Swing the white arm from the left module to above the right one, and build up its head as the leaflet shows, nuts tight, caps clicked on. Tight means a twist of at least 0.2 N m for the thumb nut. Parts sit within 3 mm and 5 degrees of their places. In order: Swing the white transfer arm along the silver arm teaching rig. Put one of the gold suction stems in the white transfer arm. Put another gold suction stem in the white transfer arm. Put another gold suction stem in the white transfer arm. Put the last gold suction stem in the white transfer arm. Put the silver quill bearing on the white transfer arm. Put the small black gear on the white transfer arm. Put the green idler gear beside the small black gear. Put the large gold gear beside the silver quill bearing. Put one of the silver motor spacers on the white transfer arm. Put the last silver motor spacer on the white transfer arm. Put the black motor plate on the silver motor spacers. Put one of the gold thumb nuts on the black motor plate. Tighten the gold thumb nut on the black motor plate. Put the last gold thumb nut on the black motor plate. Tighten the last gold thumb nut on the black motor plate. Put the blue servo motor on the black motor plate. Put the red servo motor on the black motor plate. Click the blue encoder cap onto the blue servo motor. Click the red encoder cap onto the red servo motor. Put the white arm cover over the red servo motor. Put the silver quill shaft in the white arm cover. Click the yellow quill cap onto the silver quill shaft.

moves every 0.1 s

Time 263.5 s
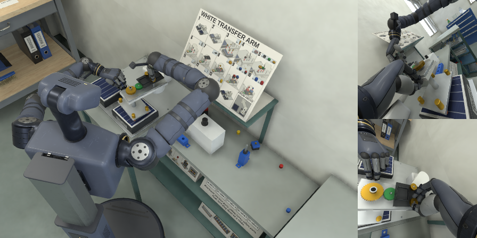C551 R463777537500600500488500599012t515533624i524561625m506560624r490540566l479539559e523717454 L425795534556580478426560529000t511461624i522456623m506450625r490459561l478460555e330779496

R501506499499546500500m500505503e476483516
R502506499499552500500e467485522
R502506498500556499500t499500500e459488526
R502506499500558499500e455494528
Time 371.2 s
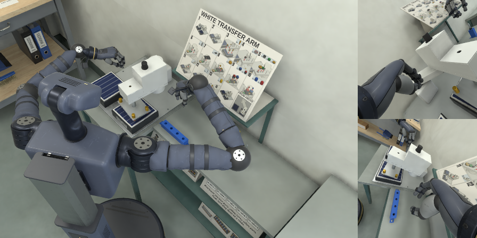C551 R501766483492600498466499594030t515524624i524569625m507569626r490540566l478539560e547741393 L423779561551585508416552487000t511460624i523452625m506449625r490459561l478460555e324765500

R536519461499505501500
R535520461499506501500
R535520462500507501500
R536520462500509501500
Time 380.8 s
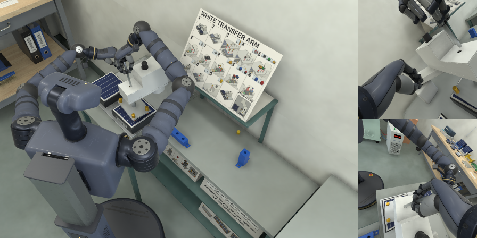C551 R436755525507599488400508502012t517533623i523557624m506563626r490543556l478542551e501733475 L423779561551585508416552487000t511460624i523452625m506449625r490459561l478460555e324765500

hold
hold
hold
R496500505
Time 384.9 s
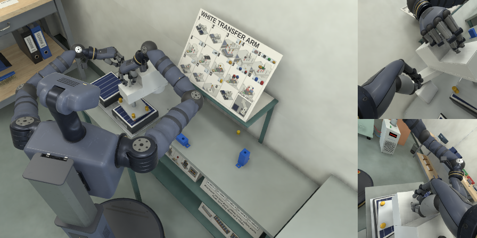C551 R436774525495600499400495502016t514530625i523560626m506561625r490540566l478539560e511748470 L422779560551585508416552487000t511460624i523452625m506449625r490459561l478460555e324765500

Rt502509498
Rt502510498
R504511503
R502506502495500505500
R499501502493500505500t501511497
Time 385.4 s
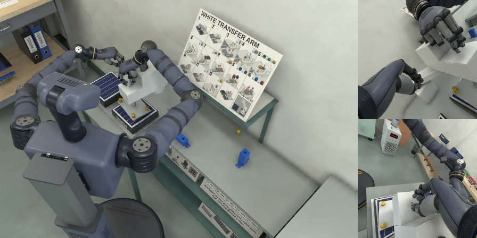C551 R436774525495600497400495502015t515531625i523560626m506561625r490540566l478539560e510748470 L422779560551585508416552487000t511460624i523452625m506449625r490459561l478460555e324765500

R499501503494495505500
R500503502496492505500
R501504502498504504500t500512497e505502497
R501504502499516504500t499513497
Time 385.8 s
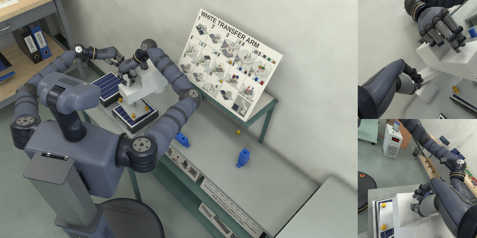C551 R435774525494600494400494504015t517530625i523560626m506561625r490540566l478539560e508748471 L422779561551585508416552487000t511460624i523452625m506449625r490459561l478460555e324765500

R502506501499511504500t499514496
R501508501499500504500t498513496
R501510503499495503500t498512496
R501511504498495503500t497511497
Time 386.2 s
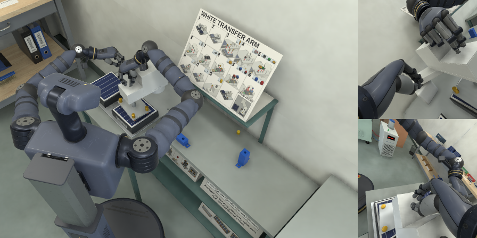C551 R435774524493600494400493505012t518533624i523560626m506561625r490540566l478539560e510748470 L422779560551585508416552487000t511460624i523452625m506449625r490459561l478460555e324765500

R501511503498496503500
Rt495511497
hold
Rt494510497
hold
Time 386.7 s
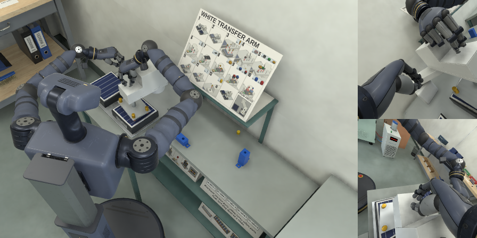C551 R435774524493600494400493502012t518534624i523560626m506561625r490540566l478539560e509748471 L422779560551585508416552487000t511460624i523452625m506449625r490459561l478460555e324765500

R502508504t493510497
R502505504
R503502505
R503499505t493510497
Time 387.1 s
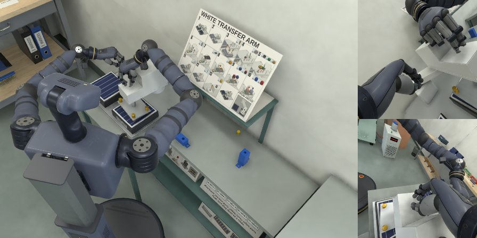C551 R436774524494600493400494502011t517534624i523560626m506561625r490540566l478539560e509748471 L422779560551585508416552487000t511460624i523452625m506449625r490459561l478460555e324765500

R504497504t492509496
R504495504
R503495504t491508497
Rt491506497
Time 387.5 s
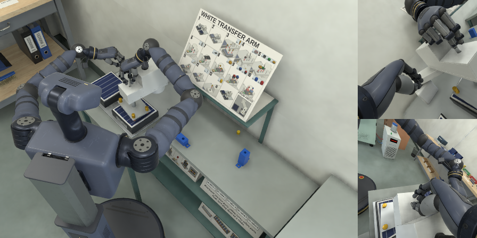C551 R437772525492599492400492502009t516536624i523560626m506561625r490540566l478539560e509748471 L423779561551585508416552487000t511460624i523452625m506449625r490459561l478460555e324765500

hold
Rt492505498
Rt492501498i500504500m500504500
Rt492493499i500510500m500510500
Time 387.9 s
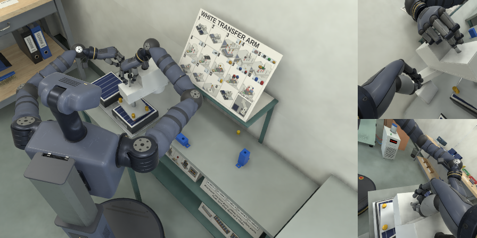C551 R437772525491599492400491502015t510533623i523563626m506563625r490540566l478539560e510748471 L423779561551585508416552487000t511460624i523452625m506449625r490459561l478460555e324765500

Rt495492498
Rt499491499
Rt505494501
Rt507496502
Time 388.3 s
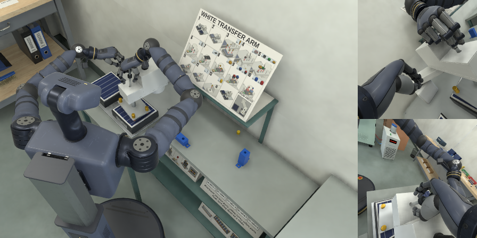C551 R436772525491599492400491502031t510524623i524570626m506571625r490540566l478539560e509748471 L422779561551585508416552487000t511460624i523452625m506449625r490459561l478460555e324765500

hold
R502495502
R503490503
R503487503
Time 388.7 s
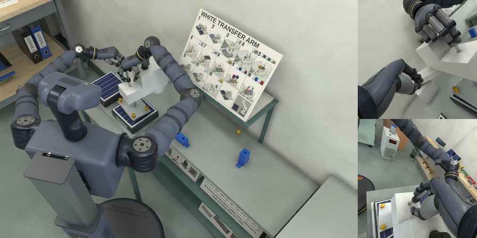C551 R437769526490599492400491502032t514523624i524570626m506571625r490540566l478539560e509747471 L422779561551585508416552487000t511460624i523452625m506449625r490459561l478460555e324765500

R502487501
R502486501t501500501
R502487501t501504501i500494500m500496500
R501492500t500507500m500495500
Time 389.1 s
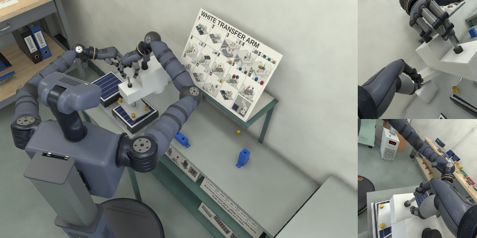C551 R438764527490599492400491502028t515525625i524567626m506569625r490540566l478539560e508744472 L423779561551585508416552487000t511460624i523452625m506449625r490459561l478460555e324765500

R500497500i500493500m500495500
Rt500506500i500495500m500495500
Rt500504500m500495500
Rt501508498i499494498m500496498r500500499l501500499
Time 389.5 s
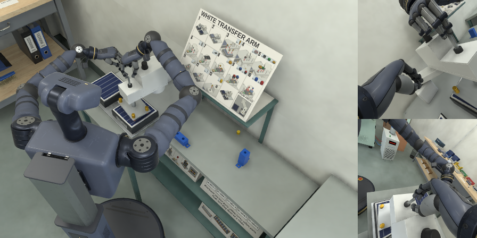C551 R438764527490599492400491502015t515532625i524561626m506562625r490540566l478539560e508744472 L423779561551585508416552487000t511460624i523452625m506449625r490459561l478460555e324765500

Rt502519493i499490496m500491496r500500497l501500497
Rt500499500i501500500m500499500r500500501l501500500
Rt499494502i501503501r500500501l500500501
Ri501505501
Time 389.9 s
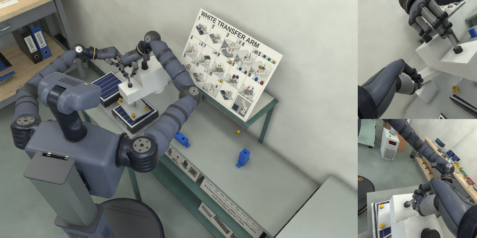C551 R438764527490599492400491502010t515535624i524560625m506560625r490540566l479539559e508744472 L422779561551585508416552487000t511460624i523452625m506449625r490459561l478460555e324765500

Ri500502501
hold
hold
R501487498500501500500i500499499
R504476495500503500500t500496500i500503499m500504500e506485497 Le500500500
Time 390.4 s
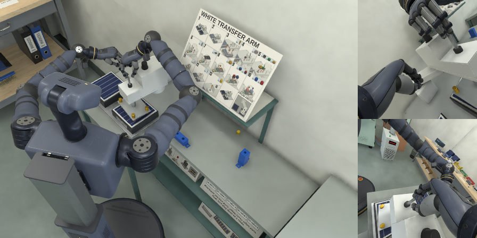C551 R438762527490599492400491503012t515533624i524561626m506560625r490540566l479539559e508743472 L423779561551585508416552487000t511460624i523452625m506449625r490459561l478460555e324765500

R512483485500510499500t500493500i500506499m500507500
R520499476500516499500i500506500
R525511472500519500500
R527515474500519501500
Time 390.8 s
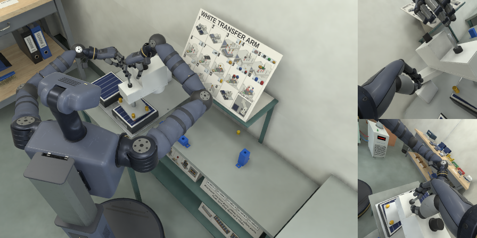C551 R445760518490599495403492523025t515527624i524567625m506567625r490540566l479539559e521742462 L422779561551585508416552487000t511460624i523452625m506449625r490459561l478460555e324765500

R527518478499519501500
R526518482499519500500
R527519485500519499500
R529519487500520500500
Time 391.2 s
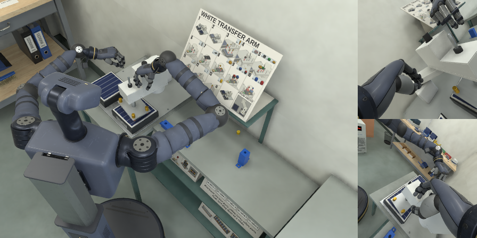C551 R457767510489599497414492550026t515527624i524567625m506567625r490540566l479539559e535746445 L422779561551585508416552487000t511460624i523452625m506449625r490459561l478460555e324765500

R531520490500520500500e520501463
R531520492499519500500e518501463
R530520493499519500500e515501465
R529520493500519500500
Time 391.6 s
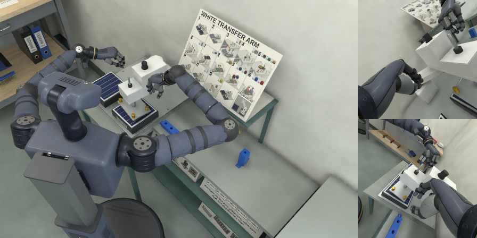C551 R470776506488599500432492573026t515527624i524567625m506567625r490540566l479539559e542746429 L423779561551585508416552487000t511460624i523452625m506449625r490459561l478460555e324765500

R529520493500519500500
R528519492500519500500
R528519491500519499500
R528519492500519499500
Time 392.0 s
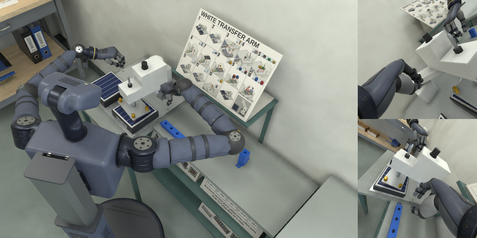C551 R482784502489599504455492589026t515527624i524567625m506567625r490540566l479539559e546747415 L423779561551585508416552487000t511460624i523452625m506449625r490459561l478460555e324765500

R528519493500520500500
R528518493500520500500
R529517493500519500500
R529517494499519500500
